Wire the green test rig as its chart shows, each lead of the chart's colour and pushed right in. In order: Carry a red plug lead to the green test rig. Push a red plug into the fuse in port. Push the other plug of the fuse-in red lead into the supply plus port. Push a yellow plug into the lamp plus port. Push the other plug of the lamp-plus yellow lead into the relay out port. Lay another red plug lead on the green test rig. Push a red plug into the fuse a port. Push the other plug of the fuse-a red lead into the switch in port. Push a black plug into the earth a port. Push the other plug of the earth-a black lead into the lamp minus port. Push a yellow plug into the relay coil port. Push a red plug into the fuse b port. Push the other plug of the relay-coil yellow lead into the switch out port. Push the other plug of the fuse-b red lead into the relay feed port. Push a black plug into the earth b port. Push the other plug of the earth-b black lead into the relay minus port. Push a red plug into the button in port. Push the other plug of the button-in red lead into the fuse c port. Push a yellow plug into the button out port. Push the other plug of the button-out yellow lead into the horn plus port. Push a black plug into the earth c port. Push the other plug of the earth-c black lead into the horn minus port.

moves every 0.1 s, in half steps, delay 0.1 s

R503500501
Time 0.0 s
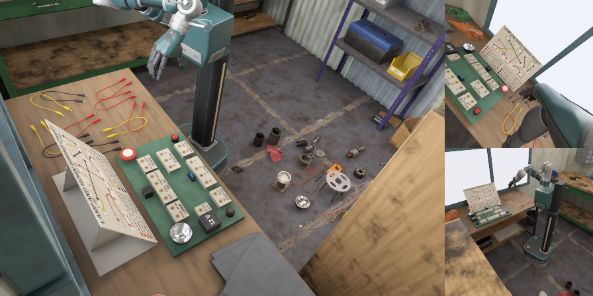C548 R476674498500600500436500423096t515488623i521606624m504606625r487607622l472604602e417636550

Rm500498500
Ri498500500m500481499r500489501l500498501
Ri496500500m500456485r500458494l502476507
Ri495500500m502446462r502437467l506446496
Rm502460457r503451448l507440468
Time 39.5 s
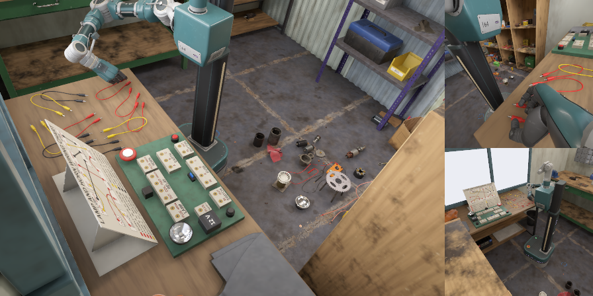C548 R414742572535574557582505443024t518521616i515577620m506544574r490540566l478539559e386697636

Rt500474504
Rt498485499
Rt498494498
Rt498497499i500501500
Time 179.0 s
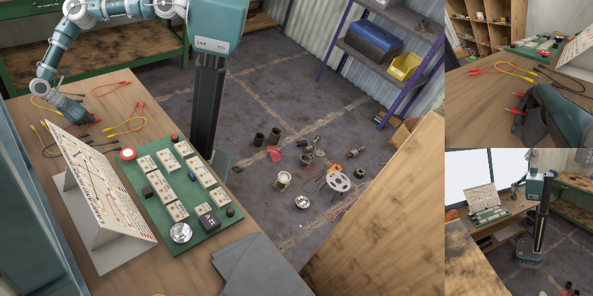C548 R394752508534585541577500436000t518534606i519556607m506543568r490540561l479540555e388661556

R503502503m500500497r500501498l500501498
Rt500504498i501495498r500501498l500501498
R503500501t500505498m500501498r500501498l500501498
Ri501494497m500501498r500501498l500501498
Rt500506497m500501498
Ri501494497r499501499l500501499
Rr499501499
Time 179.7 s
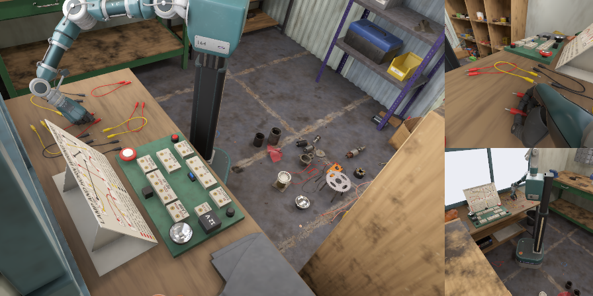C548 R394752508534585541577500436001t518534606i519556607m506545564r490541557l478541552e388661556

hold
R503496501
R503488501
R503482501t500505498r500501499
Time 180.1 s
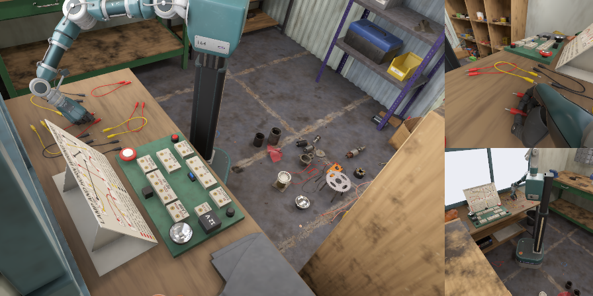C548 R394751508534585541577500436001t518535606i519556607m506545563r490542556l478542551e388661556

R503478503t500503499i500497499
R505480502t500502499m500500501r500500501
R504480501l501499501
R502480499m500500502r500500502
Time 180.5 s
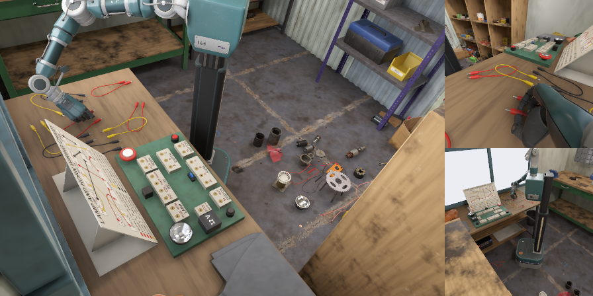C548 R395748508534585541577500436001t518534606i519556608m506545564r490542557l478542551e387658557

R502478499l500499501
R502476499
R504468499
R507456496
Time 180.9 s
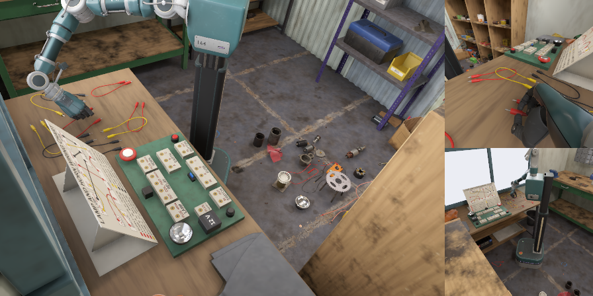C548 R394743508534585541577500436001t518534606i519556608m506545565r490542558l478541552e387656558

R512446492
R516442490
R521442488
R521448488
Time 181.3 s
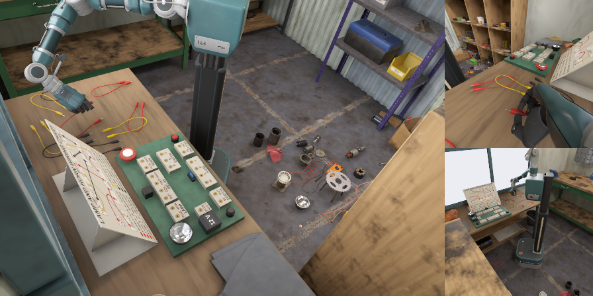C548 R397733506534585541577500437001t518534606i519556608m506545565r490543558l478541552e386650561

R518460490
R513474494
R507486496
hold
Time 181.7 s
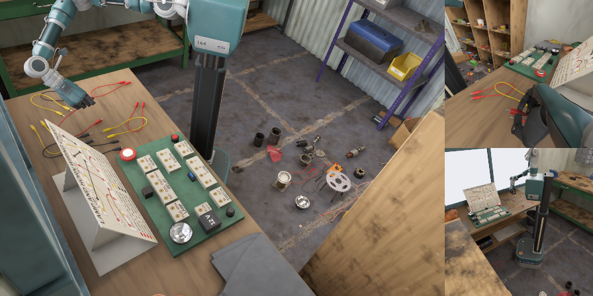C548 R400725503534585541577500436001t518534606i519556608m506545565r490543558l478541552e386646563

R503500501
hold
hold
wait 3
Rt501503499
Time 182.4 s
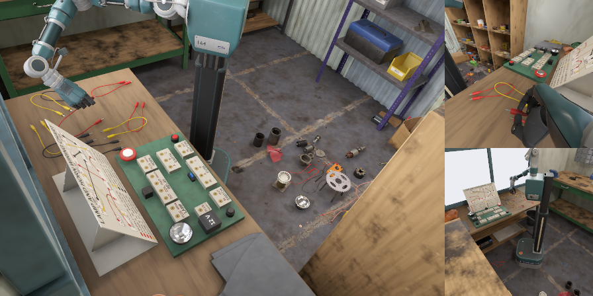C548 R400725503534585541577500436001t518534606i519556608m506545565r490543558l478541552e386646563

hold
hold
hold
hold
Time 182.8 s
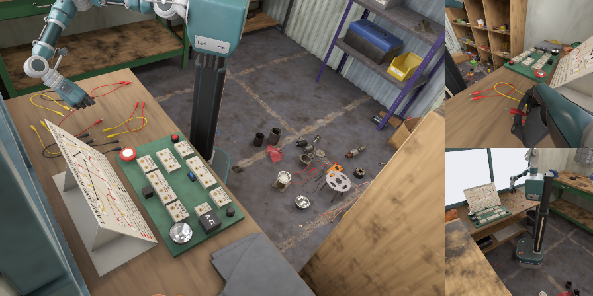C548 R400725503534585541577500436001t518534606i519556608m506545565r490543558l478541552e386646563

Rt500504498i501496497r500500499
Rm500500499l501501499
Rt500505498i501495497
Ri501495498m500500498r500500499
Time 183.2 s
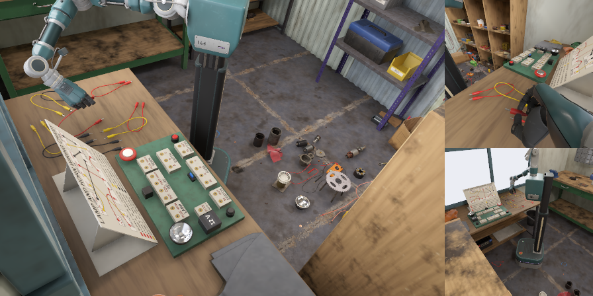C548 R400725503534585541577500436001t518534606i519556607m506545565r490542557l478541552e386646563

hold
hold
hold
Rt501507497i501494497r500501499
R501496504i501493497
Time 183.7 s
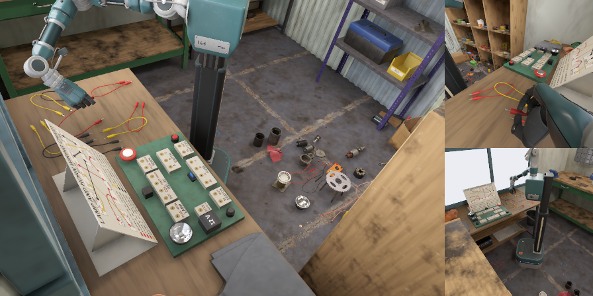C548 R400725503534585541577500436001t518534606i519556608m506545563r490542557l479542551e386646563

hold
R501496502i501493496
R503496501
R503494501
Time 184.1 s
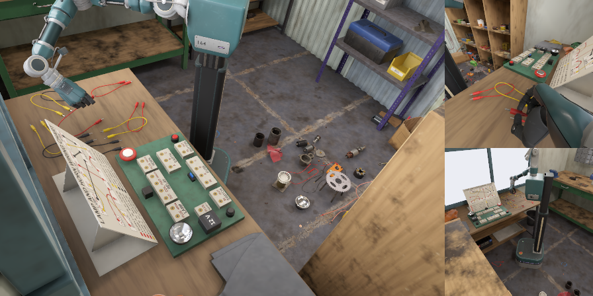C548 R399725504534585541577500436001t518534606i519556608m506545563r490543556l479542551e386646563

R504492501
R504490501498500501500
R507486502
R505484502499500503500
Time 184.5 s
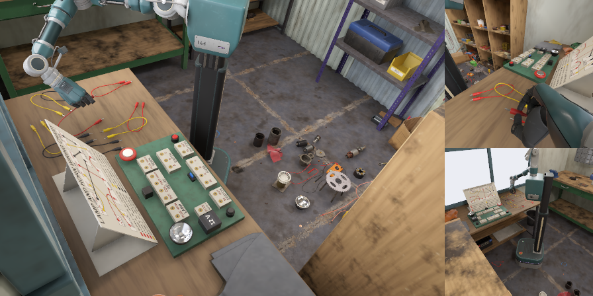C548 R400724503534585541577500436001t518534606i519556608m506545563r490543556l479542551e386645564

R504482501499500503500
R504480501
R506476500498500501500
R506470498497500503500
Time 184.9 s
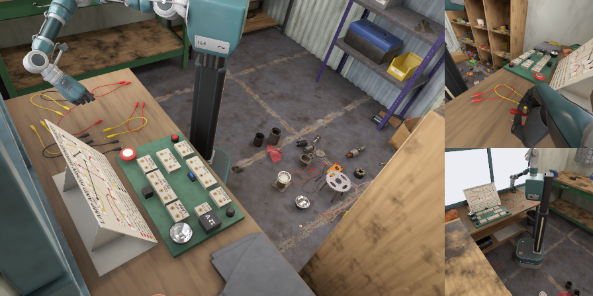C548 R400720503533586540577500436001t518534606i519556608m506545563r490543556l479542551e386642565

R506464498495500504500
R508460499
R509458497497500503500
R509454497497500503500
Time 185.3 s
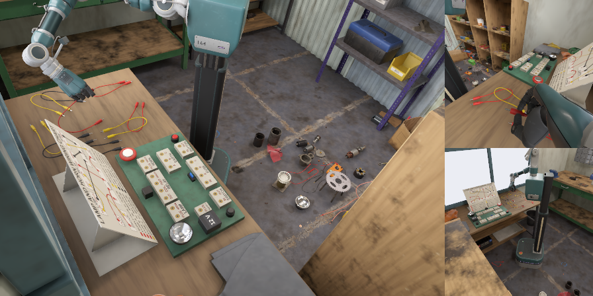C548 R401714503531587538577500437001t518534606i519556608m506545563r490543556l479542551e387638567

R511450496495500504500
R512446498495500504500
R515444499493500504500
R516440499493500504500
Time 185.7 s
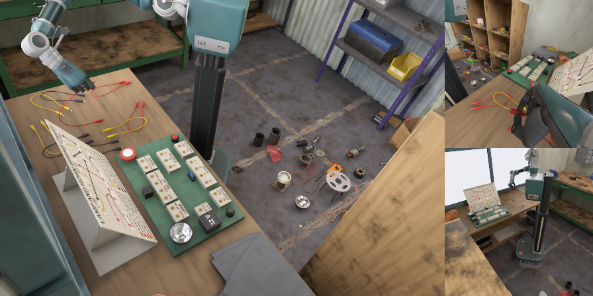C548 R403704502529589535577500437001t518534606i519556608m506545563r490543556l479542551e388633571

R520434495493500504500
R521430493494500506500
R521426493494500506500
R523420492492500507500
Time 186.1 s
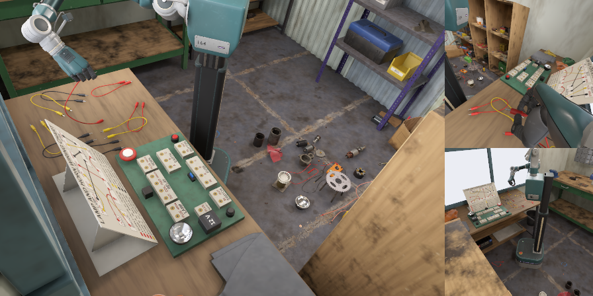C548 R406691501525592531577500437001t518534606i519556608m506545563r490543556l479542551e390627575

R525410494490500508500e510486522
R528402495490500508500
R531402498488500508500
R534408499488500508500
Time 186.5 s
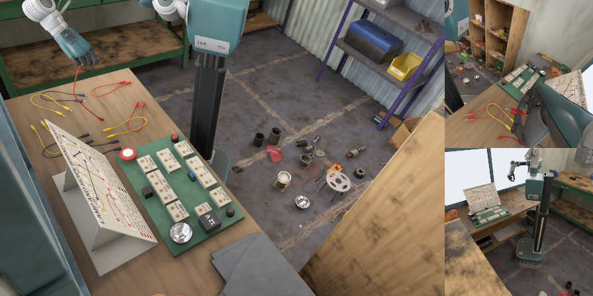C548 R410673499520595525577500437001t518534606i519556608m506545563r490543556l479542551e392624579

R538426493488500508500
R541442484490502508500
R552458474492502507500
R562468466494502506500
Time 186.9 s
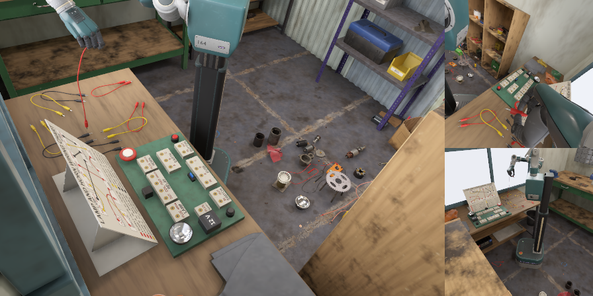C548 R418656496513598516577500436001t518534606i519556608m506545563r490543556l479542551e392623580

R571476461495502504500
R576480457495500504500
R577484459495500504500
R574486458494502502500t501508496e485616374
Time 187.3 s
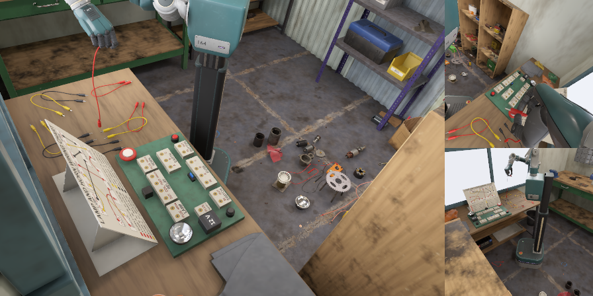C548 R430652489510599513577501436001t518534606i519556608m506545563r490543556l479542551e388633570

R574484458494502502500t501509495i502492495
R586486456495502504500t501510495i502491495l500500499
R600488453496502506500t501507497i501493496
R603490448495502504500
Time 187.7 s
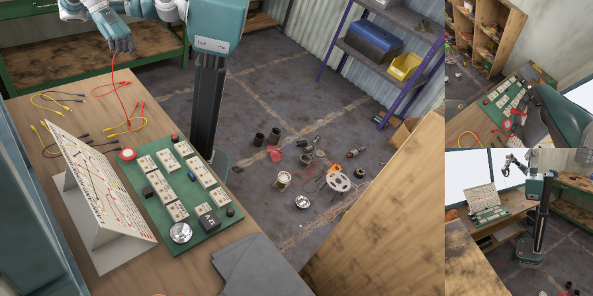C548 R445650480508599509576500435000t518535606i519556608m506545563r490543556l479542551e387652542

R600492447493502504500
R593498451t501508496
R585502458497502503500t501510495i502491495
R582502462496502501500t501511494i502490494
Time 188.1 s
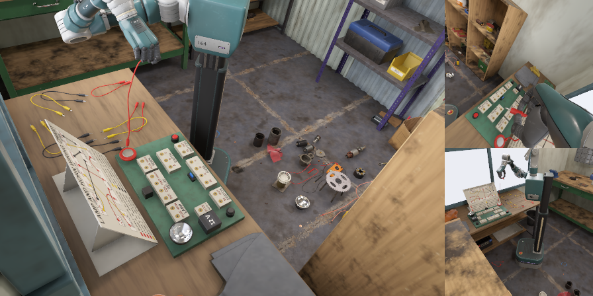C548 R465648469505600506575501434000t518535606i519555608m506545563r490543556l478542550e395654516

R584498467496502501500t501513494i502488493
R585498469496502501500t501511495i502490494
R584500467t501512494i502489493
R579502467496502501500t501508496i500492495m500501499
